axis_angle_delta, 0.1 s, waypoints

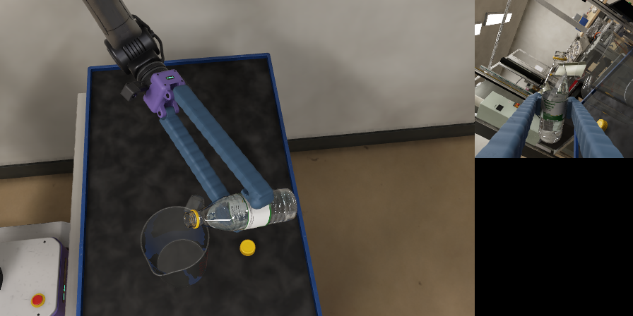R 895 -193 1111, 47 -87 -11, -40 -10 -91, 59. Camera 820 -535 1897, 8 49 -87, 99 -12 2

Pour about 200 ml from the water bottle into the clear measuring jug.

position: 0.5 0.2 1.3; rotation: 0.25 -0.97 0.01 14.3; gripper: 4.9
